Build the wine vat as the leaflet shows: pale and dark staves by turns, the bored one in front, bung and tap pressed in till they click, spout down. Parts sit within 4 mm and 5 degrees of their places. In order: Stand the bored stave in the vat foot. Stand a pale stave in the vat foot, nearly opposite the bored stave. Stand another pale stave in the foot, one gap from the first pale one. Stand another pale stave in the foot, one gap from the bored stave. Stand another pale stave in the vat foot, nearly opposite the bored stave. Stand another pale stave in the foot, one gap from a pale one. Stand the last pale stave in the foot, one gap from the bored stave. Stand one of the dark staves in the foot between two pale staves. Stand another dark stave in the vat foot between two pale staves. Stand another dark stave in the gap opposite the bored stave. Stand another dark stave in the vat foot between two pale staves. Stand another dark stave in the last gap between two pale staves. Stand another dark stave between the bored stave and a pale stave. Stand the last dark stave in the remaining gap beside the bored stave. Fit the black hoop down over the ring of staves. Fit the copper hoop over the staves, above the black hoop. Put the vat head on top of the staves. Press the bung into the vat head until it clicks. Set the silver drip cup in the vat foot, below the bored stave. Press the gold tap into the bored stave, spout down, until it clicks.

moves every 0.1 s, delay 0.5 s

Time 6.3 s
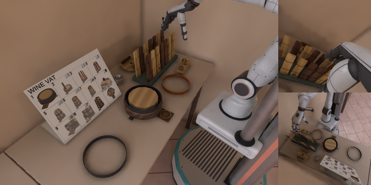C543 R551620513502600503428499570136t521485675i530648677m506649678r482650673l460647646e646561413

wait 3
Re500496500
Re500492500
R501500500e500490500
Re500490500
Re500489500
Re500487500
Re500484500
R500501500e500483500
Re499482501
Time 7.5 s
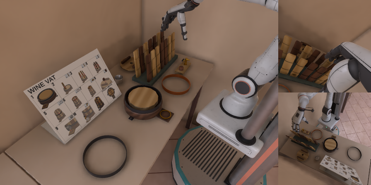C543 R551621513502600503428499570136t521485675i530648677m506649678r482650673l460647646e646558414

Re499481501
Re499479501
Re499479501
Re499479502
Re498479502
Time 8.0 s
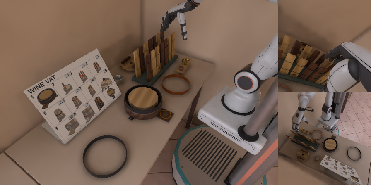C543 R551621513502600503428499570136t521485675i530648677m506649678r482650673l460647646e646550414

Re498479503
Re497479503
Re497479503
Re497479504
Re497479504
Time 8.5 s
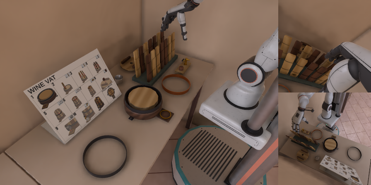C543 R551621513502600503428499570136t521485675i530648677m506649678r482650673l460647646e645539415

Re496479504
Re496479505
Re496479505
Re495479505
R501499500e495479506
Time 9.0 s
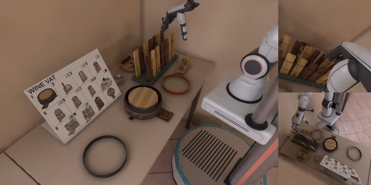C543 R551621513502600503428499570136t521485675i530648677m506649678r482650673l460647646e643528417

Re494479507
Re494480507
R501499499e495483506
Re497487504
Re497491503
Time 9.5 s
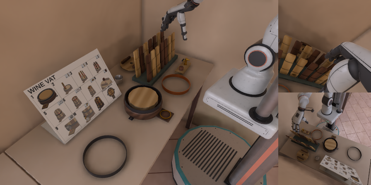C543 R551621513502600502428500570136t521485675i530648677m506649678r482650673l460647646e640517420

hold
Re498495502
hold
hold
hold
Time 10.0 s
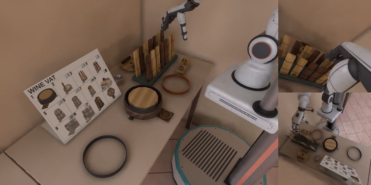C543 R551621513502600503428499570136t521485675i530648677m506649678r482650673l460647646e637507424

hold
hold
Rr500499500
Ri502500500m501500500r500474501l501492504
Ri503500500m502500500r501432485l504456509
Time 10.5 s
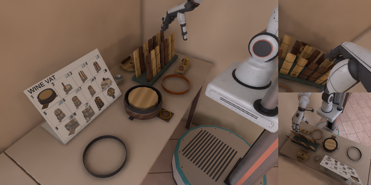C543 R551621513502600503428499570136t521485675i530648677m506649678r482650673l460647646e636504425

Ri503500500m503500500r503413443l509416484
Rr503442428l509421443
Rr503479442l506460435
Rr501498480l502493461
Rr500500497l500502486
Rt500502501i500498501m500498500r500500496l501501494
R498500500500499500500t500504501i500496501
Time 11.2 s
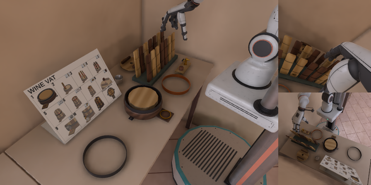C543 R551621513502600503428499570136t521484675i533648677m508649678r484564635l465575644e636505425

R495500500t500502501
R491501500499498499500t500506501i500495500m500495500r500500499
R488502500499496499500t500507501i500495500m500493500
R485504499499495499500t500511500i501490500m500488500
R482505498499495499500t500505500i501494500m500488500
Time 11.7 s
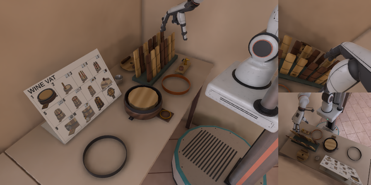C543 R551621513502600503428499570136t521485675i533647677m509648678r486557596l470555585e636505425

R480506497498495499500t500508500i500491500m500488500
R479506495498495499500t500511500i500489500m500488500
R479505496499495499500i500489500m500488500
R479505497499495499500t500510500i500489500m500488500
R480506497499495499500t500510500i500489500m500488500
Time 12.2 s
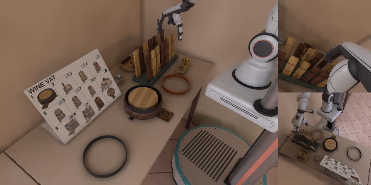C543 R544622512504600501424502565118t522497677i534635678m509637678r486557594l470556585e633505429

R481507497499495499500t500510500i500489500m500488500
R486508498499496500500t500509500i500488500m500488500
R490509498499497500500t500509500i500488500m500489500
R496510498t500510500i500489500m500495500
R499511499t500510500i500494500m500495500
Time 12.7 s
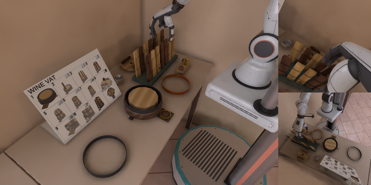C543 R533626510508600499418507557087t522511677i534620678m509618678r486557594l470556585e625506436

R502509499500500501500t500511500i500495500m500495500
R502506499t500504499i500496499m500496499r500500499
Rt501514497i499490498m500491498r500501496l500500497
Rt500502500i500499500m500499500r500501500l500499500
R501499500t500509499i500497500m500497500r500500499l500500499
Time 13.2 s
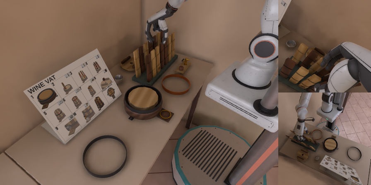C543 R527631509510600498415509552054t522526677i534601678m509602678r486557594l470556585e618508442

Rt499496501i501504501m500504501r500500502l500500502
hold
hold
Ri500501500
R502499499
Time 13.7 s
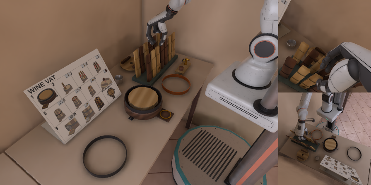C543 R527634509509600498415509552035t522538676i533594677m509595677r486557592l470555584e617508443

hold
hold
hold
hold
hold
hold
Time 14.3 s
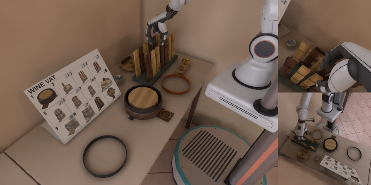C543 R527634509509600498415509552040t521536676i534597678m509597678r486557594l469555585e617508443

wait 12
R501501500
R502504499
R502508499t500504500i499498500m500499500r500500499l501500499
R501511499t500501500i500499500m500498500r500499500l501500500
R501513499t500505500i500498500r500500499l501500499
R502513499t500499500i500499500r500500501l500500501
R503511500t500502500r499500500l500500499
R502509500t500498500r500500501l500500501
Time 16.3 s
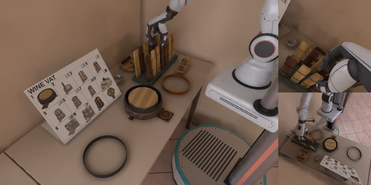C543 R527635509509600498415509552040t521536676i534597678m509597678r486557594l469555585e617508443

R501506500i500501500
R501504499
hold
hold
R501499500
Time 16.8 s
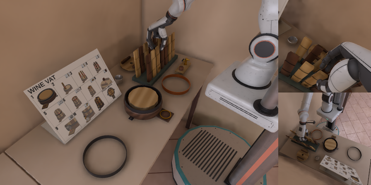C543 R528642508509600498415509552035t521539676i533595678m509596678r486557593l470555584e614509445

hold
Rt500502500i500498500m500498500
Rt500504500i500496500m500496500
Ri500496500m500496500
Rt500504500i500495500m500496500
Rt500503500i500495500m500496500
Rt500503500i500495500m500496500
Rt500503500i500495500m500496500
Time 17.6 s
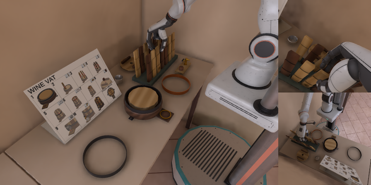C543 R528644508509600498415509552036t521538676i534595678m508595678r486557594l470555585e613510446

Rt500503500i500495500m500496500
Rt500503500i500495500m500496500
Rt500504500i500495500m500496500
Ri500495500m501496500
Rt500504500i500495500m501496500
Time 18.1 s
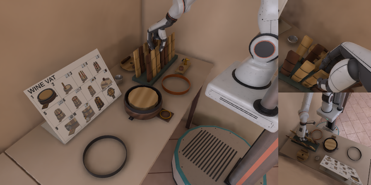C543 R528644508509600498415509552023t522544676i534588678m508588678r486557594l470555585e613510446

Rt500504500i500494500m500495500
Rt500499500i500500499m500495500
Rt500506498i499496498m499498499l500500499
Rt502521493i498490496m499493496r500500496l500501497
Rt503533487i496484494m499488493l501501496
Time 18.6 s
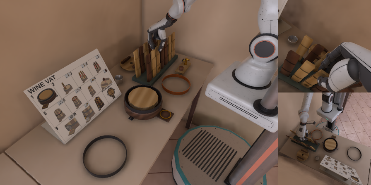C543 R528644508509600498415509552011t522549676i534580678m509582678r486557594l470555585e613510446

Rt504536485i496483493m499485492r500500496l501501496
Rt504535486i496483493r500500496l501501496
Ri496482493r500500496
Rr500500496l501501497
R501498500r499501496l500501497
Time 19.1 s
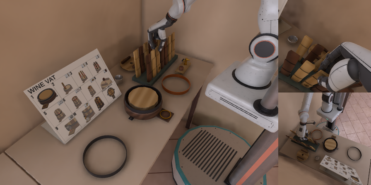C543 R528644508509600498415509552007t521550676i534577678m509579678r486557593l469556584e613510446

R501495501
R500491502r500501496l500501497
R500485502
R501481501r500501497l500501497
R503477500
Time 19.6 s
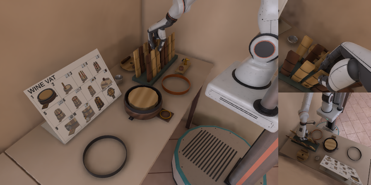C543 R527644508509600498415509552005t521551676i534577678m509578677r486557586l470557578e613510446

R507476498r499502498
R514476492
R520477484
R520479476
R515483470
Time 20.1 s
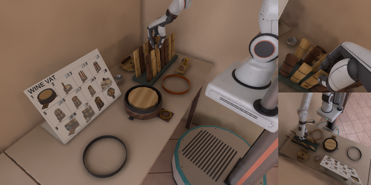C543 R527638509509600498415508552005t521551676i534577678m509578677r486558581l469559574e615509444

R505491466500499500500
R497497463
R493500462
R492500463499500500500
R492499463
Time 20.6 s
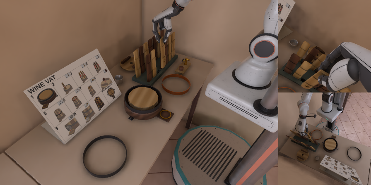C543 R534626503508600498415508552005t521551676i534577678m509578677r486560580l469559572e627505434

R494498463
R493497462500500501500
R492498462
R493498463
R494500464
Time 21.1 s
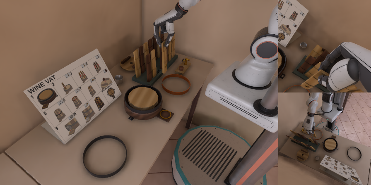C543 R533624484508600499415507552005t521551676i534577678m509578677r486560580l469559572e636505426

R494500463
R493499462
R493498461499500501500
R493499462
R493499461
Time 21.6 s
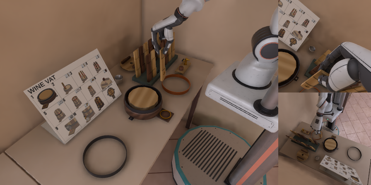C543 R529623464507600500415506552005t521551676i534577678m509578677r486560580l469559572e642505424

R493498463
R495498466
R497499471499500500500
R498500477
R498501483499499500500
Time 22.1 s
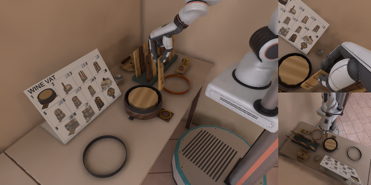C543 R525623443506600501415504552005t521551676i534577678m509578677r486560580l469559572e643505426

R499503490
R500505496
R501504499
hold
hold
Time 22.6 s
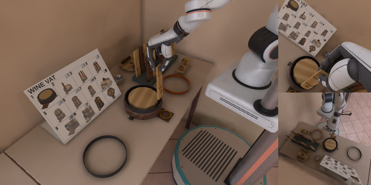C543 R522622426505600501415504553005t521551676i534577678m509578677r486560580l469559572e640505427

hold
hold
R501499502
hold
hold
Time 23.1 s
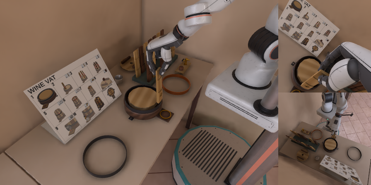C543 R522624423505600500415504552005t521551676i534577678m509578677r486560580l469559572e638505427

hold
R501501501500501501500
R501503501500502502500
R501506501499502503500
R501507502499502503500
R501506502499502502500
R501503501500502502500
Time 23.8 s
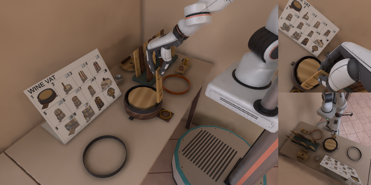C543 R522624423505600500415505552005t521551676i534577678m509578677r486560580l469559572e638505427

hold
hold
R501500501
Ri496481492r500501499
hold
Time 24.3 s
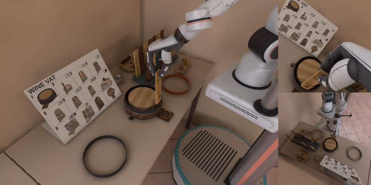C543 R522627423501600499416502555005t521551676i534577678m509578677r486560580l469559572e637505426

hold
R500501500499500500500
R500503500
R501504501
R503504501500501500500
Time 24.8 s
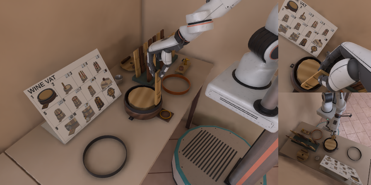C543 R522628423500600499417501556005t521551676i534577678m509578677r486560579l469559572e637505426

R502504501
R501504500
R501505500
R501505500
R501504501
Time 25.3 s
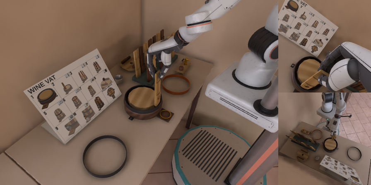C543 R522629423500600498417501556005t521551676i534577678m509578677r486561579l469559572e636504426

R501504501
R501505501
R500504501
R500503501
R502499501
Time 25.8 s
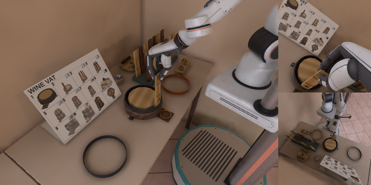C543 R522632423501600499417501556005t521551676i534577678m509578677r486561579l469559572e634505426

hold
hold
hold
hold
hold
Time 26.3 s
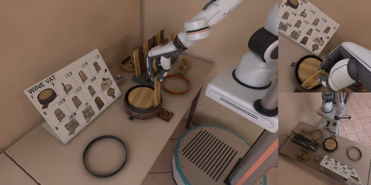C543 R521634423500600498417501556005t521551676i534577678m509578677r486561579l469559572e632505426

Rt503521493i497488496m499491496
Rt500504499i499498499m500498499
Rt500499500i500501500m500501500
Rt500499500i500502500m500502500
R500500500t500499500i500502500m500502500
Rt500498500i500502500m500502500
Rt500493500i501513501m500507500r500499502l501498503
Rt500491500i500512500m500510500r500498505l500499505
Rt500494500i499509499r500497510l501497508
